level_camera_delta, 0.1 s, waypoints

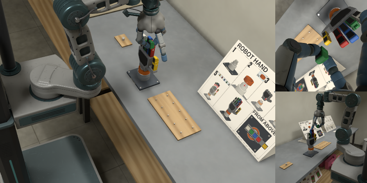R 134 908 1105, 12 99 5, 86 -13 50, 14, tips 0 -15 156, 98 0 156, 0 17 156, -98 0 156. Base. Camera 2044, 6 73 68, 100 -9 0

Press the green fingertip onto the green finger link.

R495470556504501497486t500527482i500500500m500458466r500500500 B500500500
